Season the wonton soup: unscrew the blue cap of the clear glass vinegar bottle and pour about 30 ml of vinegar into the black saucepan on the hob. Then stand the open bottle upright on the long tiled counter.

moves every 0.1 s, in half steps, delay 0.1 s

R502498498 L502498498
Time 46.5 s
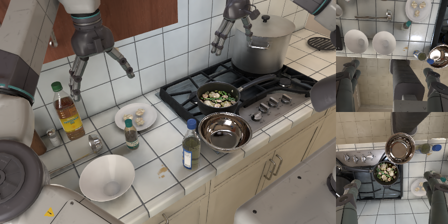C541 R546598446500600500417500444126t500425646i512574647m488574647e627580421 L453588380500600500583500556126t500575645i512426647m488426647e441572296

hold
Re499486494
Re502476489
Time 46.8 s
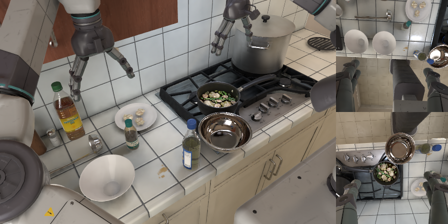C541 R546598446500600500417500444126t500425646i512574647m488574647e627579420 L453589380500600500583500556126t500575645i512426647m488426647e441572296

R501498494502498502500t500503500i500497500m500497500 L501496496500502500500t500497500i500504500m500504500
R495504483505488505500t500509500i500491500m500491500 L501496496500506500500t500491500i500509500m500509500
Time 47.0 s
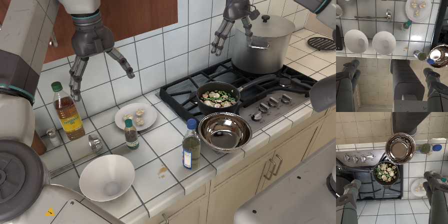C541 R546598446500600500417500444126t500426646i512573647m488573647e628577419 L453588380500600500583500555126t500574646i512427647m488427647e441572296

R489512469510474509500t500512500i500488500m500488500 L504500497500514500500t500488500i500512500m500512500e504492499
R483518460518458513500t500511500i500489500m500489500 L504504499500524500500t500489500i500511500m500511500e506488499
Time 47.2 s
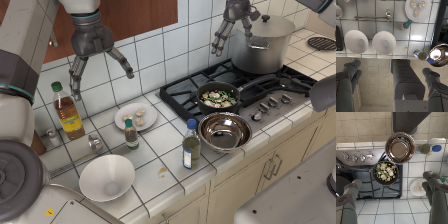C541 R545599444498600502420499439119t500431646i512567647m488567647e630578419 L453589380500600500585500553119t500569646i512433647m488433647e441571296

R480522451525446516500t500508499i500496499m500496499 L506502499502530500500t500492500i500511500m500511500e507486495
R476530441529440515500t500505500i500496500m500496500 L508504499502534500500t500494500i500511500m500511500e508486497
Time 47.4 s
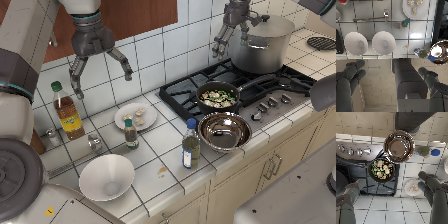C541 R543601440492599509432501427105t500438646i512560647m488560647e635580419 L453589380500600500590500544105t500562646i512440647m488440647e442570295

R473536436531440515500t500498500i500499500m500499500 L508504499500534500500t500495500i500511500m500511500e508486497
R471536434532442511500t500504502i500491501m500491501 L508508501500534500500t500494500i500511500m500511500e506488501
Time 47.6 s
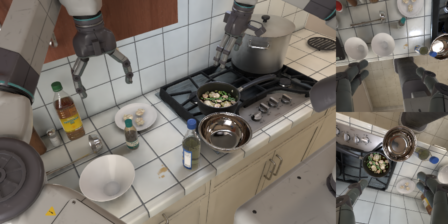C541 R540605434484597517450507414101t500441646i512559647m488559647e638582419 L454590380500600500595500533095t500558646i512447647m488447647e442568294

R470538432536442508500t500499500i500498500m500498500 L511512502500534500500t500493500i500511500m500511500e503498504
R468536428537442506500t500502500i500499500m500499500 L513516504500534500500t500492500i500511500m500511500e499506506
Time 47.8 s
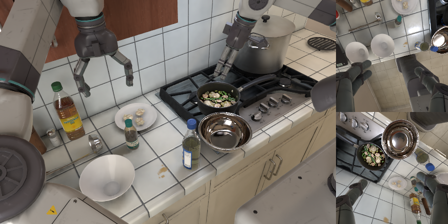C541 R537609427476594525468516407098t500441647i512555647m488555647e640583419 L455591381500600500598500521085t500555646i512453647m488453647e443567294

R470536430539444504500t500515500i500491500m500491500 L515518504500534500500t500491500i500511500m500511500
R471534434541448501500t500501499i500501499m500501499 L519520505502534500500t500491500i500505500m500505500
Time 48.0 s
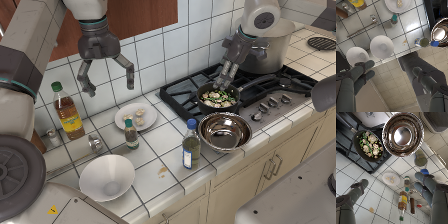C541 R533613420468589532488530405097t500442646i512556647m488556647e641584419 L456593381500600500600500508074t500550646i512459647m488459647e442568295

R472538432544448499500t500506500i500495500m500495500 L521524505502534500500t500491500i500505500m500505500
R473536434546450496500t500493499i500505500m500505500 L521528507500532500500t500492500
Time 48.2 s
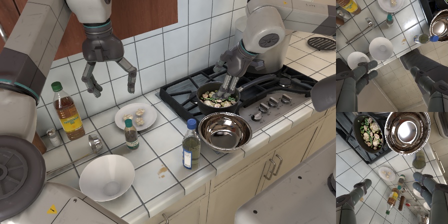C541 R530617413461583539506544411088t500448646i512552647m488552647e640584420 L458596382500600500600500495065t500545646i512463647m488463647e441570295

R473538434546452494500i500504500m500504500 L524530508500532500500t500500499i500501500m500501500
R472540432547454492500 L528536509500534500500t500492499i500508499m500508499
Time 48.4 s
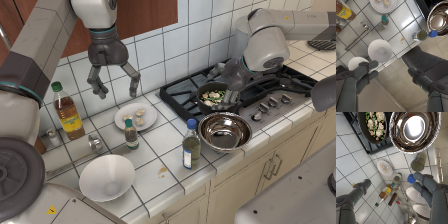C541 R527621407455577545522559422091t500446646i512553647m488553647e637583420 L460599383500600500599500484058t500540646i512465647m488465647e441571296

R470540432551456489500 L530540511500536500500t500497500i500501500m500501500
R472538432553460487500e424462497 L530540511500534500500t500495500
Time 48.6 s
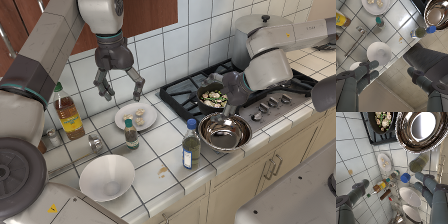C541 R522627398448568551539573443096t500443646i512556647m488556647e630581420 L464604385500600500595500468051t500537645i512469646m488469646e441573298

R472538430553462487500 L533542513502534500500
R470538432552464485500 L535542512502534500500e501512518
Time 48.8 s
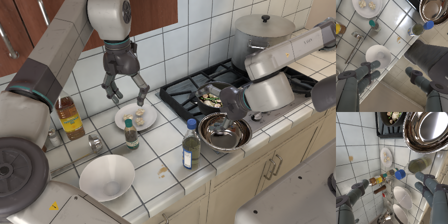C541 R520630393444562555547578459097t500443646i512556647m488556647e621576419 L467608386500600500591500459052t500536646i512467647m488467647e440575300

R471542436554466483500 L537544514500534500500e503510520
R472546440557468480500 L541544513500534500500
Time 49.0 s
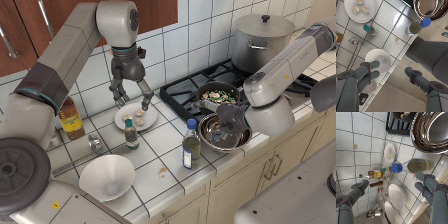C541 R517634386440554559555581481097t500443646i512556647m488556647e608572416 L470613388500600500585500448052t500535645i512466647m488466647e441575301

R473552446557470480500 L543544515500534500500
R472560454557472478500 L547540516500534500500
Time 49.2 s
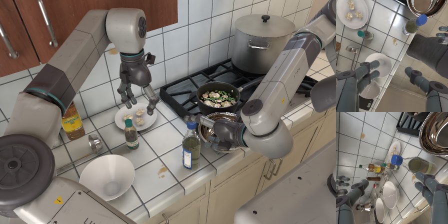C541 R513641379436544563563577511097t500443646i512556647m488556647e594569411 L475619390500600500576500436052t500535645i512466647m488466647e441577304

R475568462557476476500e364494428 L554538517500534500500
R480570475555480477500e375504422 L560534518502534500500
